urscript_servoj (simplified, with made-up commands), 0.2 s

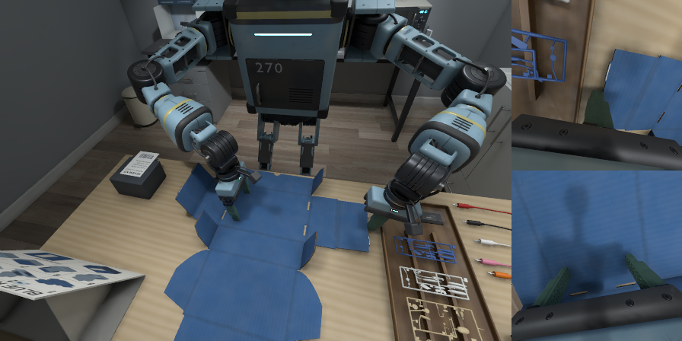R joints 99 22 -102 84 87 -66 -25, 510 -63 16, 1 16 -99, 100 -4 0, 94. L joints 88 51 -84 85 88 -74 30, 521 304 19, -1 -19 -98, -4 -98 19, 0. Torso joints 472. Base. Camera 942 124 602, -69 -21 -70, -23 97 -7
right: servoj([1.7271, 0.3836, -1.7722, 1.4705, 1.5230, -1.1503, -0.4381])
right: rq_move(38)
left: servoj([1.5356, 0.8827, -1.4677, 1.4786, 1.5374, -1.2899, 0.5261])
left: rq_move(255)
set_torso([0.472])
set_base([0.000, 0.000, 0.0000])

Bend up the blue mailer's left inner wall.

right: servoj([1.7108, 0.3798, -1.7764, 1.4598, 1.5197, -1.1341, -0.4408])
left: servoj([1.4775, 0.9205, -1.3777, 1.4262, 1.7226, -1.2455, 0.3702])
